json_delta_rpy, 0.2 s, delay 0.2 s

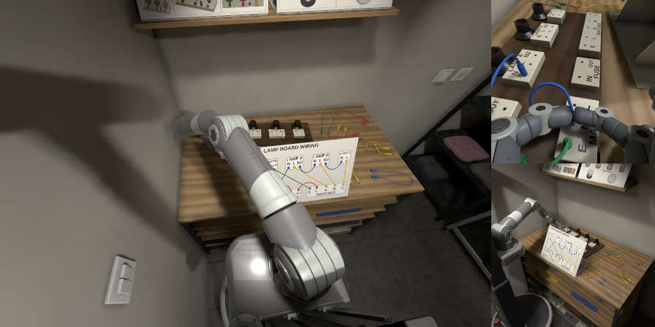R 693 93 77, -1 -82 -57, -100 2 -1, 0, tips 0 -13 157, 30 105 171, 0 10 159, -30 106 171. Base. Head -9 55. Camera 10 145 876, 57 -9 -82, -16 -99 0

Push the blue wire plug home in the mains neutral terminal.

{"arm": {"position": {"x": 0.1, "y": -0.2, "z": -1.3}, "thumb": {"thumb_x": 0.0, "thumb_y": 1.0, "thumb_z": -1.0}, "index": {"index_x": 0.0, "index_y": -3.3, "index_z": 0.9}, "middle": {"middle_x": 0.0, "middle_y": -2.0, "middle_z": -1.0}, "ring": {"ring_x": 0.0, "ring_y": -1.2, "ring_z": 0.1}}}
